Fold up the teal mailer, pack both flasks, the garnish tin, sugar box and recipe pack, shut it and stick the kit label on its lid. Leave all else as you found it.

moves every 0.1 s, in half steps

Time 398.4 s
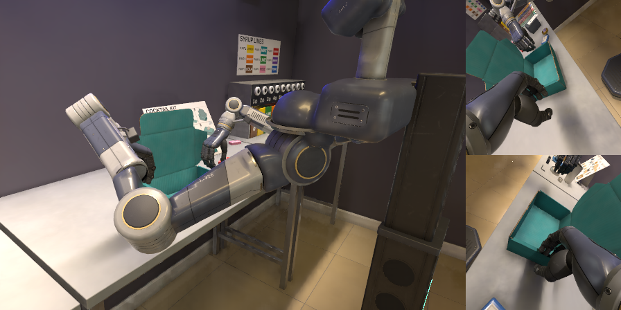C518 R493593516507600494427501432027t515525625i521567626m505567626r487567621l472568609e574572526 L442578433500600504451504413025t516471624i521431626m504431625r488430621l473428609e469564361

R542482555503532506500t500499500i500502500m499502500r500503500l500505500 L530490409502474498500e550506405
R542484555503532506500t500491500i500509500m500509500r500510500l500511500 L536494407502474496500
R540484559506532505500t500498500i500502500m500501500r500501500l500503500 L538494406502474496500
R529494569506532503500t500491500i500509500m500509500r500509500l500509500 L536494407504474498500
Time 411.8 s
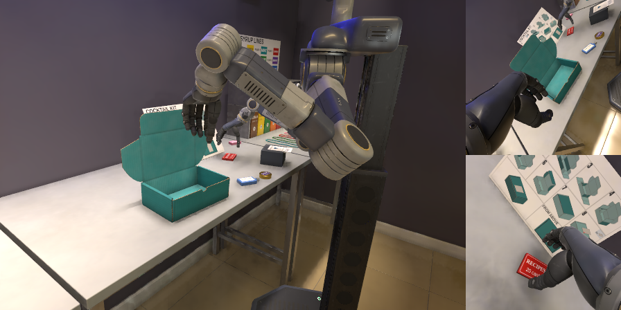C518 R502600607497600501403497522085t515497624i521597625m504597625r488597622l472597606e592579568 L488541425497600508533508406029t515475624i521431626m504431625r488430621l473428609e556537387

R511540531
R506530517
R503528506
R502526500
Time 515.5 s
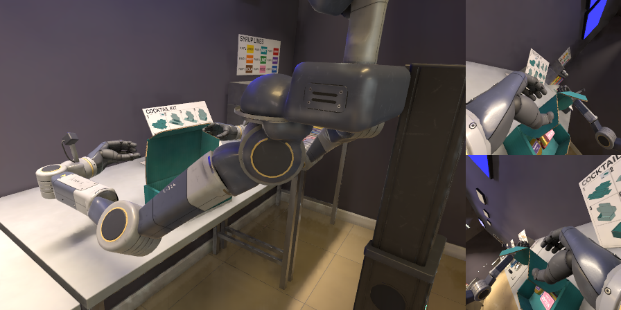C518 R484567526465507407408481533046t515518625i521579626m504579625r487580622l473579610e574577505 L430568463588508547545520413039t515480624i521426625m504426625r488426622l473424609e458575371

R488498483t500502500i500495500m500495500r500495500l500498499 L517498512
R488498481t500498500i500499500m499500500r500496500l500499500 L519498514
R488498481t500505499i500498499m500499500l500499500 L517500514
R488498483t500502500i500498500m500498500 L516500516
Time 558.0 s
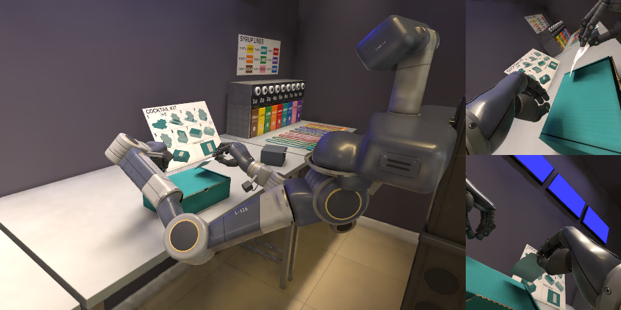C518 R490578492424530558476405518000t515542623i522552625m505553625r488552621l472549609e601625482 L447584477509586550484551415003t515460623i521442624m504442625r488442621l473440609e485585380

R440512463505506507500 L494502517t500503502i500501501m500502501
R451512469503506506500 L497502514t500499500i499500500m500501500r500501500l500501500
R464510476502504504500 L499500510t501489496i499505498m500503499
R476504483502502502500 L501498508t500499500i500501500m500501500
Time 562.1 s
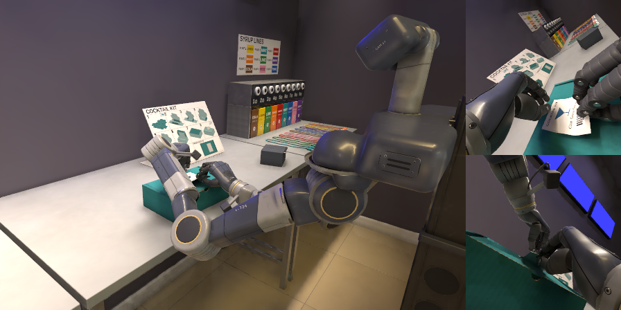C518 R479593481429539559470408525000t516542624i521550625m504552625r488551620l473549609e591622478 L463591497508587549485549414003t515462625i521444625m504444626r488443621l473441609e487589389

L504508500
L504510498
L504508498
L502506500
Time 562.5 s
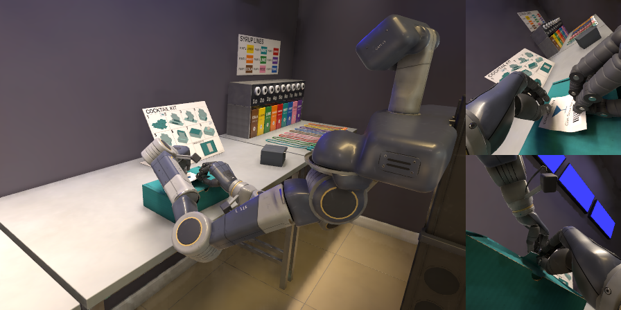C518 R479593481429539559470408525000t516542623i521550625m504552625r488551620l472548608e591622478 L463593497509587549484549414003t515462625i521444625m504444626r488443621l473441609e488590389

L502504500
L504504500
L504504500
L504504500
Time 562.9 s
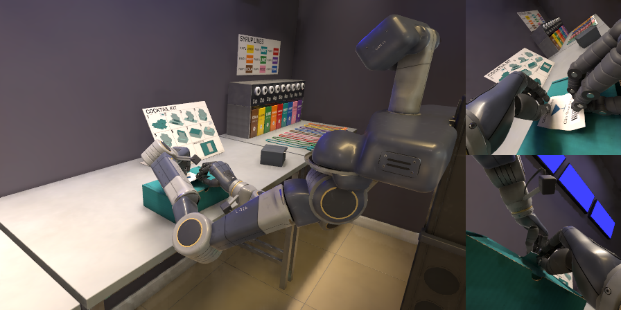C518 R479593481429539559470408525000t516542623i521550625m504553625r488551620l472548608e591622478 L463594497508587549484549414003t515462624i521444625m504444626r488443621l473441609e488591389

L504506500
hold
L502498500
hold
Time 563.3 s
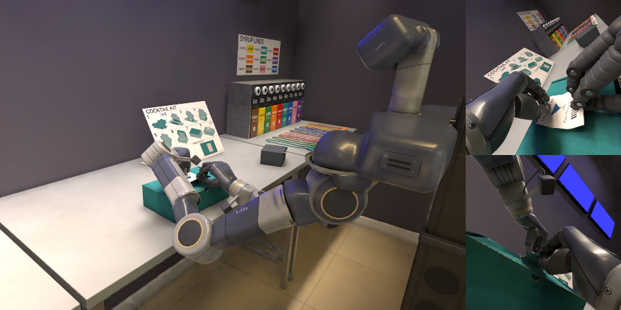C518 R479593481429539559470408525000t516542623i521550625m504553625r488551620l472548608e591622478 L463594497508587549484549414001t515461624i521444625m504444626r488443621l473441609e488591389

L504498502t499503500
hold
hold
hold
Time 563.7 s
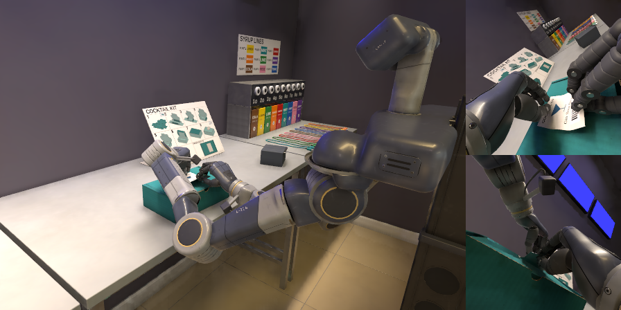C518 R479593481429539559470408525000t516542623i521550625m504553625r488551620l472548608e591622478 L463594497509587549484549414003t515462624i521444625m504444626r488443621l473441609e488591389

L502500500t499503501i500499500m500499500
L502502500
hold
L502504500
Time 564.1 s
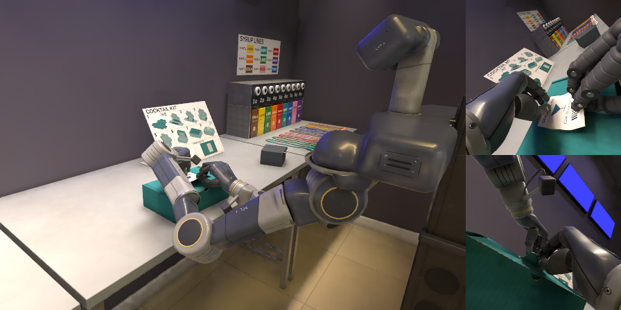C518 R479593481429539559470408525000t516542623i521550625m504553625r488551620l472548608e591622478 L463594497508587549484549414004t515462624i521443625m504443626r488443621l473441609e488591389

hold
hold
Lt499504501
hold
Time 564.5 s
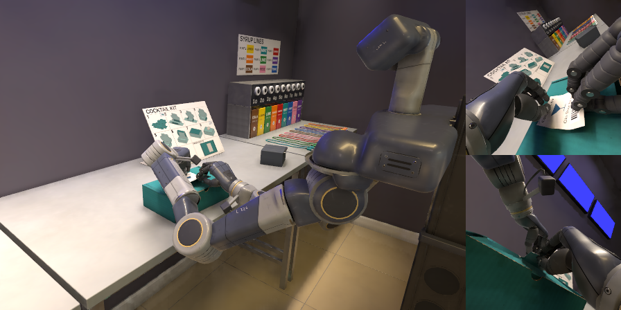C518 R479593481429539559470408525000t516542623i521550625m504553625r488551620l472548608e591622478 L463594497509587549484549414003t515462624i521443625m504443626r488443621l473441609e488591389

Lt499505501
hold
Rt501509497i499493497m500497498
R502496500t500503499i500498499m500499499 Lt499505502
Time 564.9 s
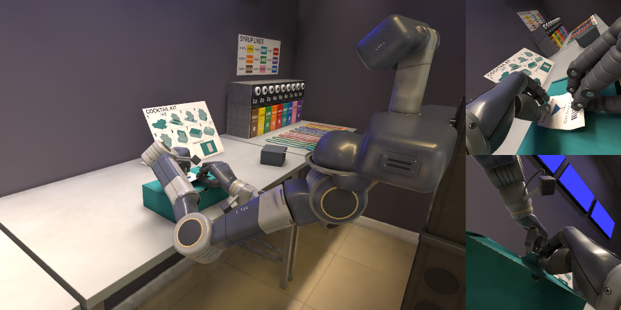C518 R479593481429539559470408525000t515542623i521550625m504553625r488551620l472548608e591622478 L463594497509587549484549415004t515462624i521443625m504443626r488443621l473441609e488591389

R500496498t500499500i500501500m500501500r500501500l500501500
R502494498t500498500i500502500m500502500r500503500l500502500 Lt499506502
R504494496t500497500i500503500m500503500r500504500l500504500
R507494495498500498500t501496500i500505500m500505500r500505500l499505500
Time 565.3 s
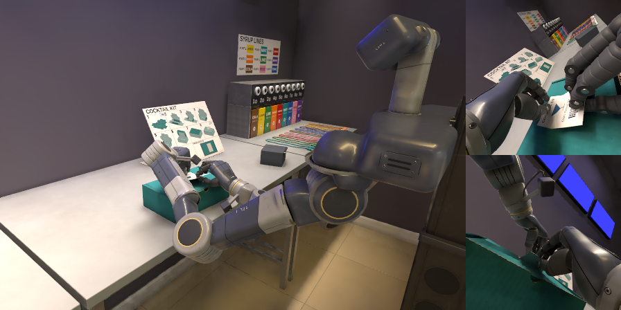C518 R479592481430539559470408525001t515538624i521553625m504555625r488554620l472551608e591622478 L463594497509587549484550415004t515462625i521443625m504443626r488443621l473441609e488591389

R509494493t500493500i500509500m500506500r500507501l499510500
R513492489t500493500r500506501l501508500 Lt498507501
R518494486498500498500t500494500r500504501l500508501
R520494482l500505501
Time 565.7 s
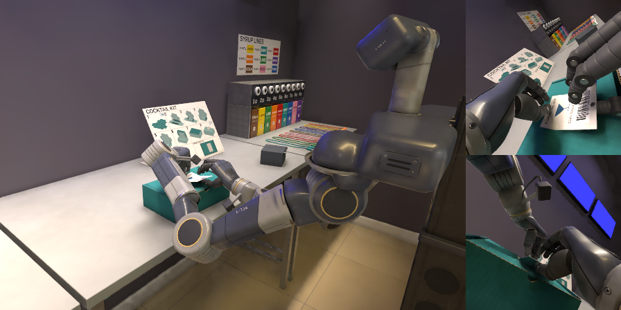C518 R481591479431541559468409526017t515529624i521561625m504561625r488561621l472562609e591622477 L463594497509587549484549415005t515463624i521443625m504443626r488443621l473441609e488591389

R522494480498500498500r500501500
R524492478496500496500
R526490479495500493500 Lt498506501
R522486484493500493500t500501499
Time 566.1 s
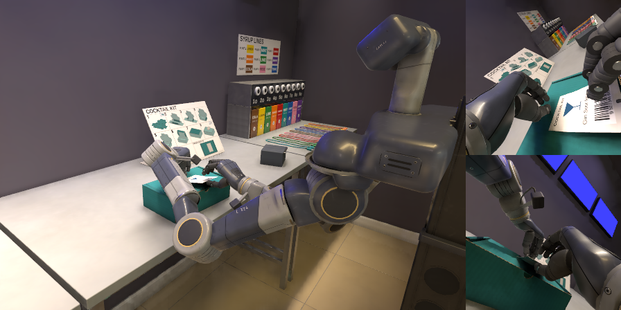C518 R486590475432545557465411529017t515529624i521561625m504561625r488562621l472563609e592623476 L463594497509587549484549415005t515463624i521443625m504443626r488443621l473441609e488591389

R515482492493500493500
R508486497t500502500
hold
hold
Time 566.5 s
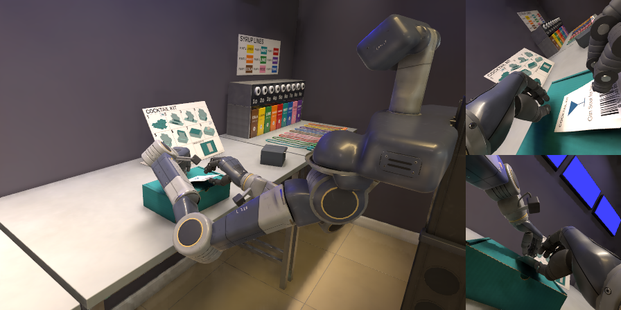C518 R487588474433549556463413531016t515530624i521561625m504561625r488562621l472563609e591623475 L463594497509587549484549415005t515464624i521443625m504443626r488443621l473441609e488591389

Lt499505501
Rt500501500 L502504500
L502500500
L504496500
L504490498
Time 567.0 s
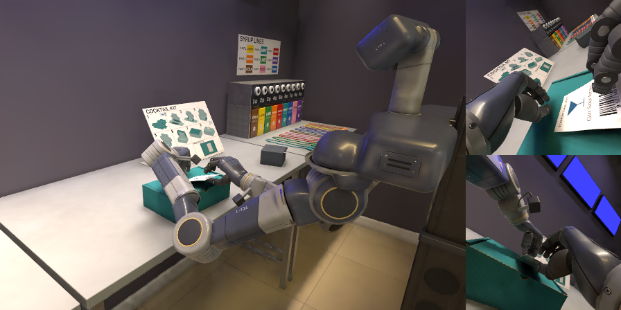C518 R487588474433549556463413531015t515531624i521561625m504561625r488562621l472563609e591623475 L463594497509587549484549414006t514465624i521443625m504443626r488443621l473441609e488590389

L507486495t499503501
R502500500t500500501 L509482493t500499501
R498502504 L511482495t501496500
R495502508 L511486495t501496499
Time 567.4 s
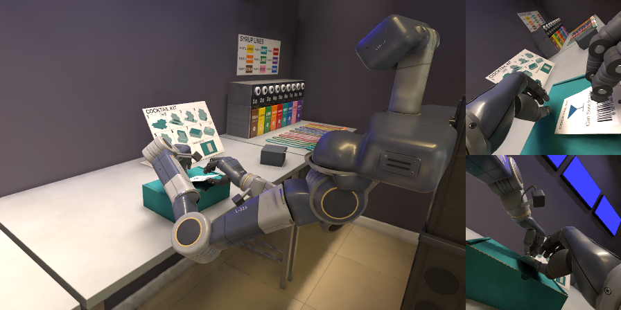C518 R486588474433549556463413531015t515531625i521561625m504561625r488562621l472563609e591622475 L464591496508587549484549414008t514466626i521443625m504443626r488443621l473441609e488590388

R495502510 L511490495t501497499
R495504508 L511492495
R493504507 L508492497
R493502509
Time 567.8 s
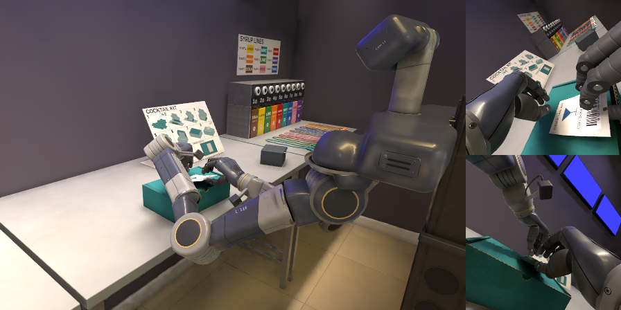C518 R484589476433549556463413531015t515531625i521561625m504561625r488562621l472563609e591622476 L466589495508587549484549414005t515463625i521443625m504443626r488443621l473441609e488589387

R493502509t500500499
R493504509
R495506510t499499499
R495504510
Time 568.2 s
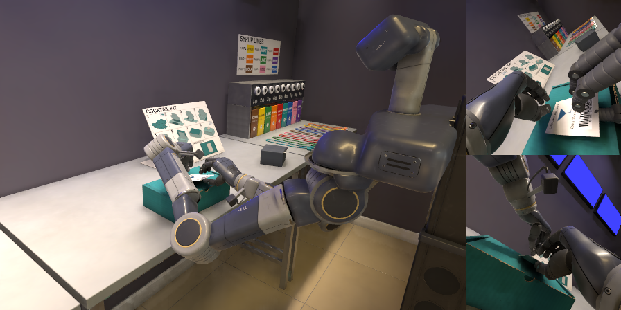C518 R482590478433549556463413531015t515531624i521561625m504561625r488562621l472563609e590622476 L466589495508587549484549414005t515463625i521443625m504443626r488443621l473441609e488589387

R495504510
R493504509
R493504507
R495502508
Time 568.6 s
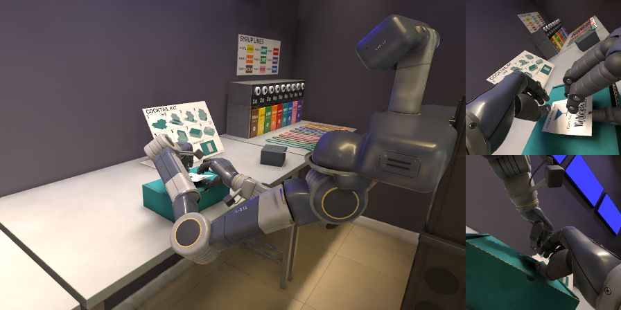C518 R480592480433549556463413531015t514531624i521561625m504561625r488562621l472563609e590621477 L466589495508587549484549414005t515463625i521443625m504443626r488443621l473441609e488589387

R495500506
R498500504t501500501
R500500502
R502500502
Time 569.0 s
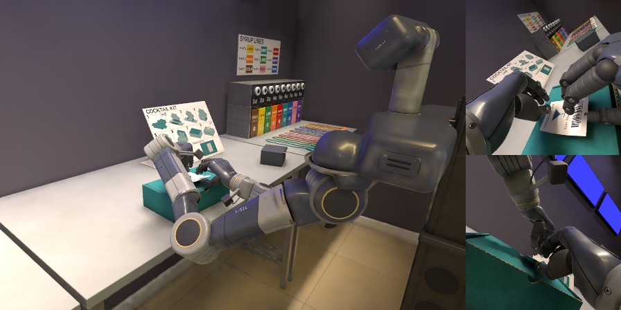C518 R479592481433549556463413531016t515530625i521561625m504561625r488562621l472563609e589621477 L466589495508587549484549414005t515463625i521443625m504443626r488443621l473441609e488589387

Rt500501500
Rt500501500
hold
L504500498
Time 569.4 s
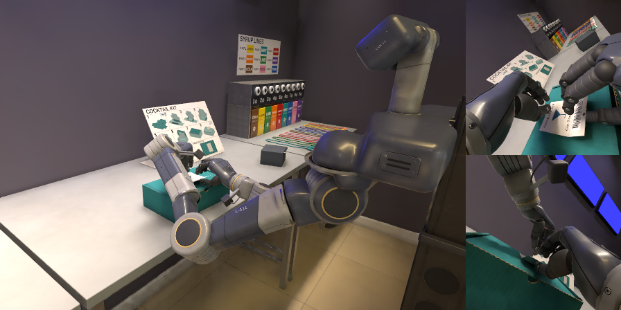C518 R479592481433549556463413531015t515531625i521561625m504561625r488562621l472563609e589621477 L466589495508587549484549414005t515463625i521443625m504443626r488443621l473441609e488589387

L507502495498506502500
L511504491496512502500
L515504488496518502500
L518506486498520502500
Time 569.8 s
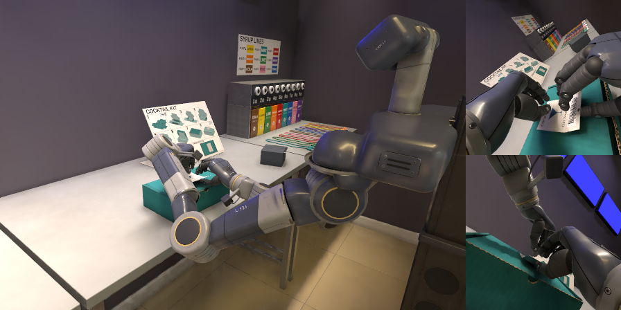C518 R479592481433549556463413531015t515531625i521561625m504561625r488562621l472563609e589621477 L467590493512588546477547415005t515463625i521443625m504443626r488443621l473441609e487589387

L515504488498516500500
Rt500500499 L511504491498512500500
L507506495
Rt499500499 L506506499
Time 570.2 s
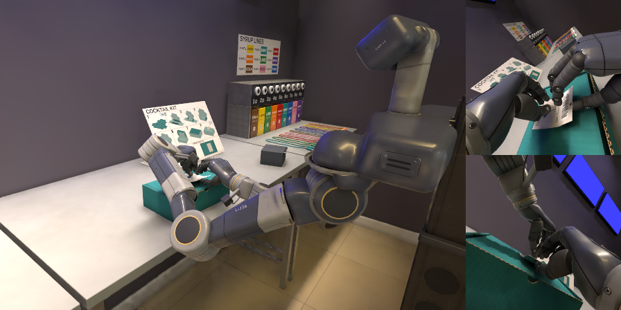C518 R479592481433549556463413531015t515531624i521561625m504561625r488562621l472563609e589621477 L469592491515589544469547417005t515463625i521443625m504443626r488443621l473441609e487589388

L504508500
L502508500
Rt499499500 L502508500
L504506500
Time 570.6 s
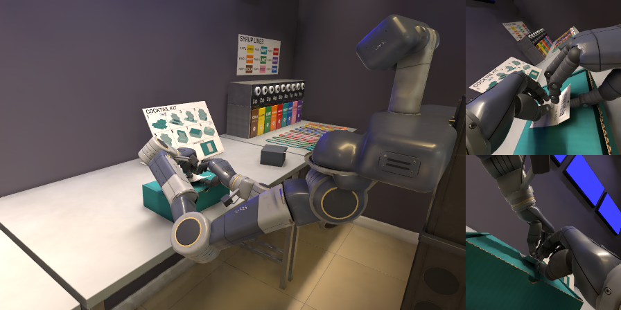C518 R479592481433549556463413531015t515531624i521561625m504561625r488562621l472563609e589621477 L469594491515589544469546417004t515462624i521443625m504443626r488443621l473441609e488589387

Rt500500501 L504506500
L504504500
L502504500
L502504500
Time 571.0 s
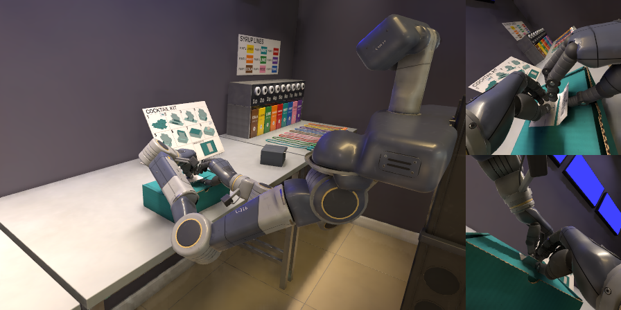C518 R479592481433549556463413531016t514530625i521561625m504561625r488562621l472563609e589621477 L469594491515589544469547417003t515462624i521443625m504443626r488443621l473441609e488590387

L504504500t500502500
L504506500
Lt500503501
Lt500504501
Rt501501499
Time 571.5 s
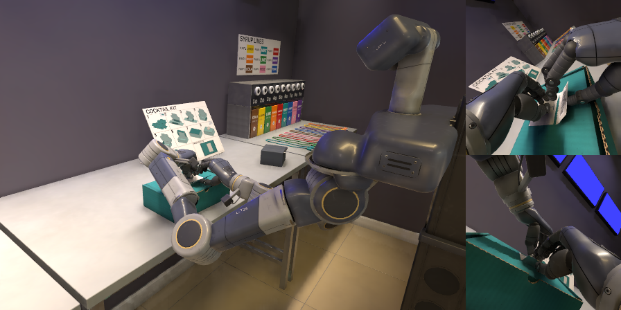C518 R479592481433549556463413531015t514531625i521561625m504561625r488562621l472563609e589621477 L469595491515588544469547417002t515460623i521443625m504443626r488443621l473441609e488590387

Lt500505502
R502498500 Lt500506502
Rt501501500
Lt500507502
Rt502501500
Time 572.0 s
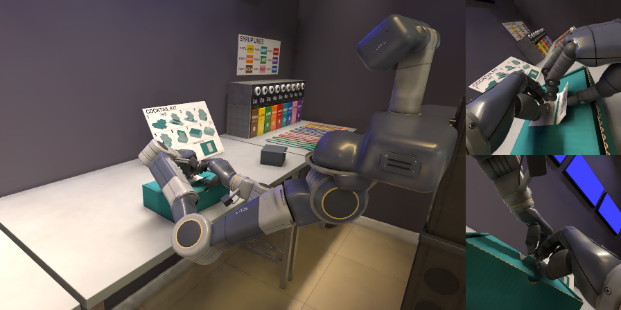C518 R479592481433549556463413531015t515531624i521561625m504561625r488562621l472563609e589621477 L469595491515588544469547417002t515461624i521443625m504443626r488443621l473441609e488590387

Lt500508502
hold
L504506502498500500500t500508502
R504498500 L504508502t500509502
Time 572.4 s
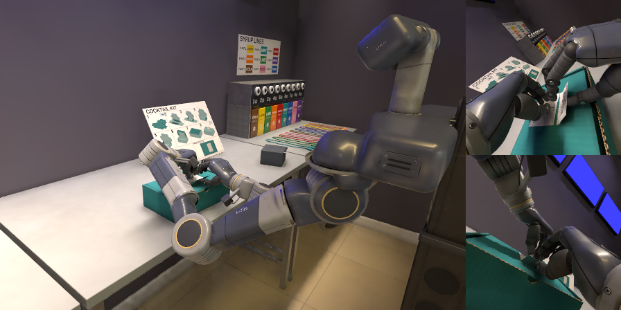C518 R479592481433549556463413531015t515531624i521561625m504561625r488562621l472563609e589621477 L469595491515589544469546417003t515461624i521443625m504443626r488443621l473441609e488590387

R504496500500498498500t501500500 L504510504
R504498502t499501500
L504512502498502500500t499509502
R504500502 Lt499510502
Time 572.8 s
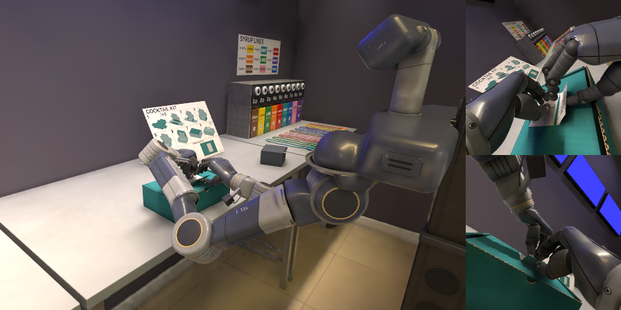C518 R479592481433549556462413531014t515532624i521561625m504561625r488562621l472563609e590621477 L469595491516589544469546417003t515461624i521443625m504443626r488443621l473441609e488590388

R504500500
R506500499
R506500497 Lt499511502
R506498497
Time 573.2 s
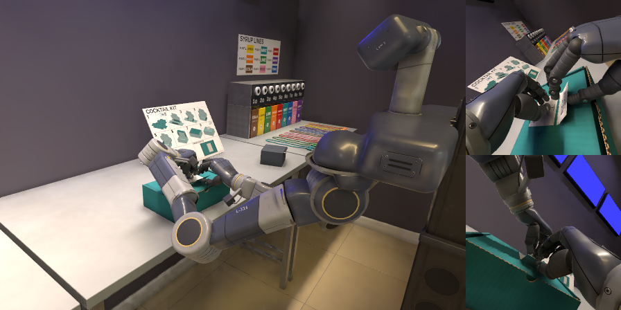C518 R480592481433549556462413531014t515532624i521561625m504561625r488562621l472563609e590622477 L469595491516589543469546417003t515461624i521443625m504443626r488443621l473441609e488590388

R506498497 Lt499512502
hold
R504500498
R506500499 Lt499512503
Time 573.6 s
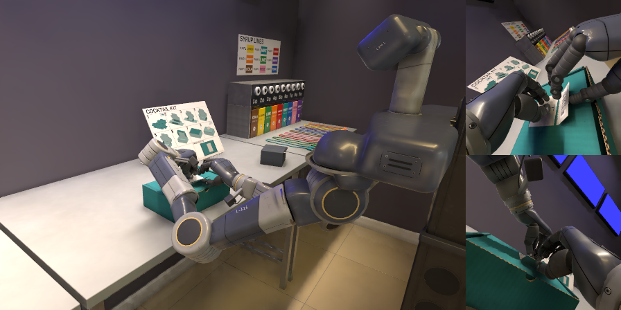C518 R481592480433549556462413531014t515532624i521561625m504561625r488562621l472563609e590622477 L469595491516589543469546417004t515462623i521443625m504443626r488443621l473441609e488590388

R506500499
R506500499
R504500498 Lt500513503
hold
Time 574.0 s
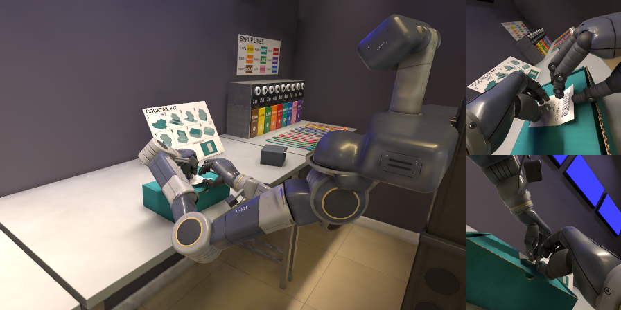C518 R482592479433549556462413531014t515532624i521561625m504561625r488562621l472563609e591622477 L469595491516589543469546417004t515462624i521443625m504443626r488443621l473441609e488590388

R502500500
hold
Lt499513503
Lt499514503
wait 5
R500500500
Lt500514503
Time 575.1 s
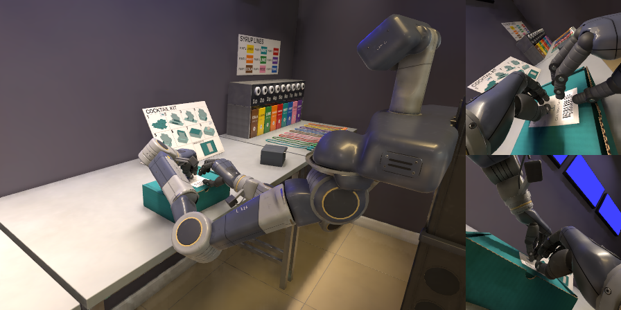C518 R482592479433549556462413531014t515532624i521561625m504561625r488562621l472563609e591622476 L469594491516589543469546417004t515462624i521443625m504443626r488443621l473441609e488590388

hold
hold
L502508502
Rm500501500 L500504502498498502500
R498498502498500498500t500504499i500498500m500499500 L502500502t499514502
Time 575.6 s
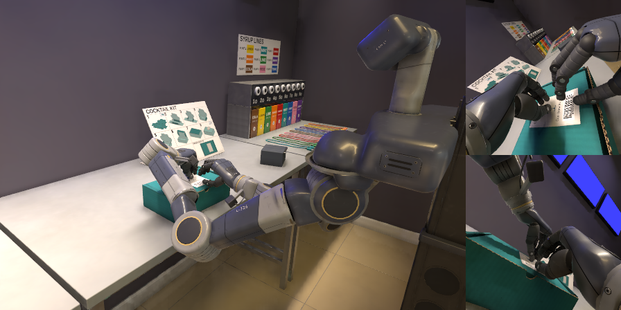C518 R482592479433549556462413531014t515532624i521561625m504561625r488562621l472563609e591622476 L469594492515589543469546417005t516464625i521443625m504443626r488443621l473441609e488589388

R494496501494500495500t500502500r500499500l501499500 L500498500
R490496501493502491500t500504499m500499500 L493494505
R488496501491502489500t500500501i500499500m500498500r500498500l500498500 L487494511t498508501
R488496503489500489500t500502499i500498499m500499500 L480496518t498504501
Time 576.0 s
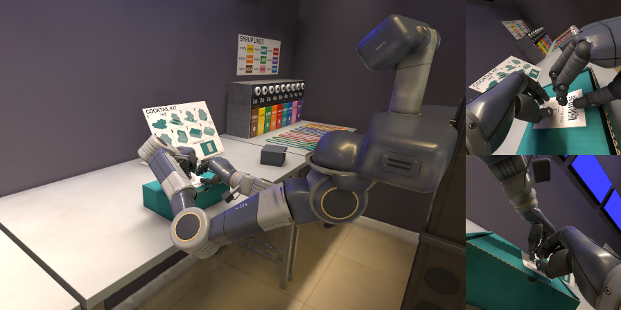C518 R479592480437556554457417535009t515536624i521559625m504560625r488560621l473562609e587620476 L468593493515589543469545416014t516472626i521443625m504443626r488443621l473441609e487587390

R486496500489500489500t500500501i500498500m500498500r500498500l500498500 L476498522t498500500
R486498502489500489500t500503499i500498500m499500500 L480500522t498498500
R488498503491500489500t500500501i500500501m500499501 L484504516t498497499
R490502501491500489500t500503499i500499500m500499500r500499500 L491508509t498496499
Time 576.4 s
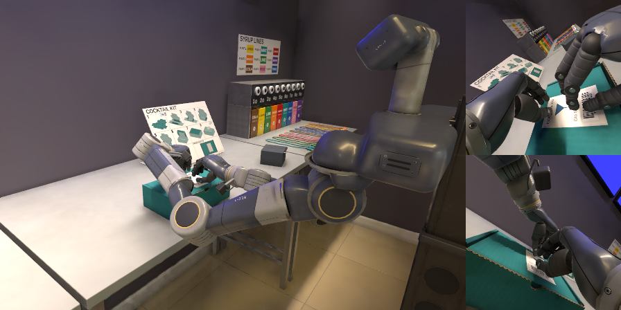C518 R476592480442565549450424542006t515537624i521557625m504558625r488559621l473560609e581617476 L462593497515589543470545416011t515469626i521443625m504443626r488443621l473441609e486583395

R490506501491500491500t500498500i500501500m501500500 L497510506t498497499
R492506501495500493500t500499500i499500500m500499500 L500510504t498498499
R496506502496500496500i500501500 L502510502t498499500
R500506502 L504510500
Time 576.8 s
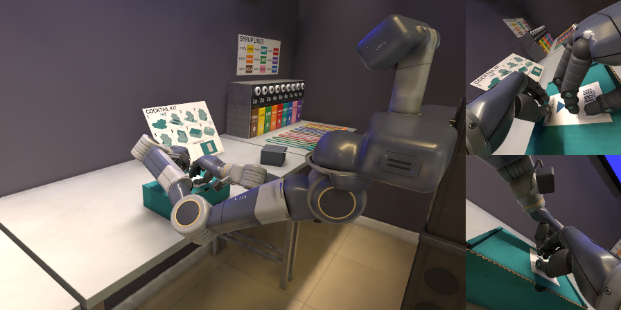C518 R474594480446571546446429545007t515536624i521558625m504557625r488558621l473560609e579615475 L462594498515589543470545416004t515462624i521443625m504443626r488443621l473441609e486583396

R502506502 L504508500
R502506500 L504508500t499503501
R502504500i500499500 L504510502t500504501
R502504500
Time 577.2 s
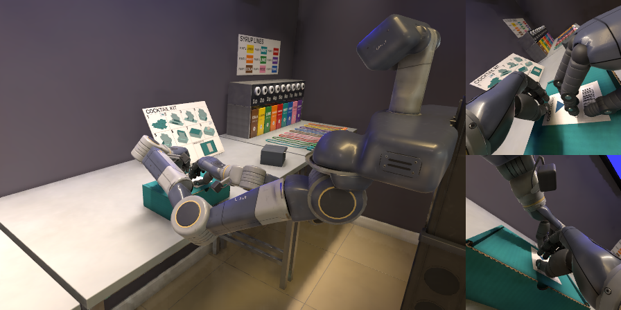C518 R474595480446571546446429545006t515537624i521558625m504557625r488558621l473560609e579615475 L462595497515589543470546416002t514460624i521443625m504443626r488443621l473441609e486584396

Lt500505501
R502504502t500499501 L504508502t500506502
Lt500507502
Rt500497501 Lt501508502
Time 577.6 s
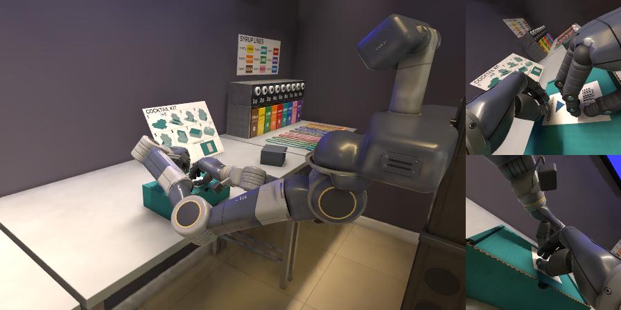C518 R474595480446571546446429545003t516539624i521557625m504557625r488558621l473560609e579615475 L462595498515589543470546416002t514460623i521443625m504443626r488443621l473441609e486584396

Rt499496501
Lt501509502
Rt499495502
hold
Rt499494502 Lt501509503
Lt501510503
Rt499493501 Lt502510503
hold
R504504502t499493501 Lt502511502
R504506502t498492501
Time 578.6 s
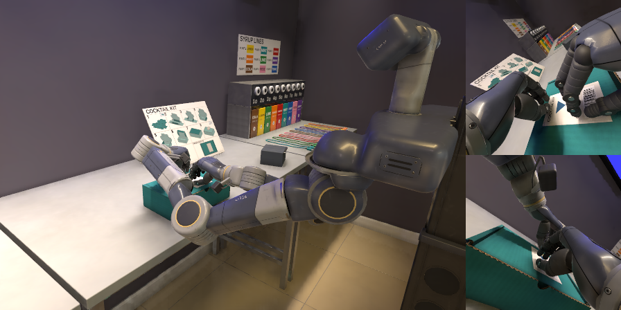C518 R474595480446571546446429545004t516538624i521557625m504557625r488558621l473560609e580615475 L462594498515589543470546417003t515461624i521443625m504443626r488443621l473441609e486584396

R506506503
R507504507 Lt502512503
R509504509t497491502
R511506509t497491502
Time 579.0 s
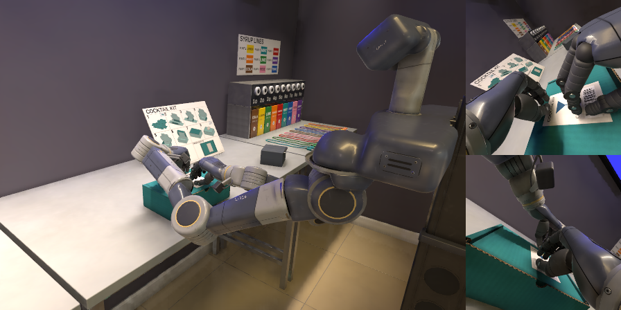C518 R475595480446570546446429545004t516538624i521557625m504557625r488558621l473560609e580616475 L462594498515589543470546417003t515461624i521443625m504443626r488443621l473441609e486584396

R509506509
R509504509t497490502 Lt502512503
R509504509
R509506509t496489503
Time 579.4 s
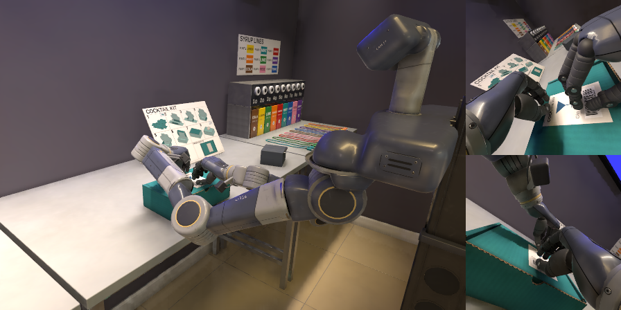C518 R476595481445570546446429545004t516538624i521557625m504557625r488558621l473560609e582617476 L462594498515589543470546417003t515461624i521443625m504443626r488443621l473441609e486584396

R507506507 Lt502513503
hold
Rt496489502
Rt495488502 Lt503513503
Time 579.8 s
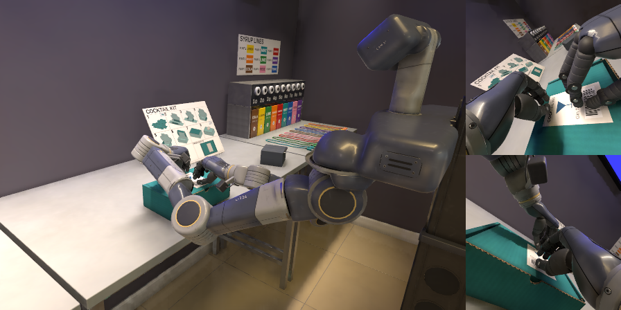C518 R477595482445570545446429545004t516538625i521557625m504557625r488558621l473560609e582617476 L462594498515589544469546417003t515461624i521443625m504443626r488443621l473441609e486584396

R503508506
R507508511498502496500
R510510515 Lt503514503
R512510517t495487502
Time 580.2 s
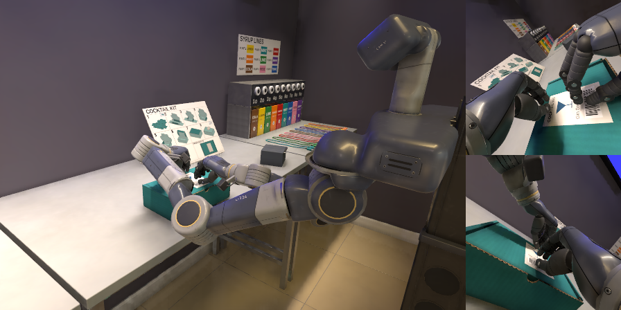C518 R478595483446571545446430546004t516538624i521557625m504557625r488558621l473560609e583617476 L462594498515589544469546417003t515462624i521443625m504443626r488443621l473441609e486584396

R514510520
R514510520t494486501
R512510519
R512510517
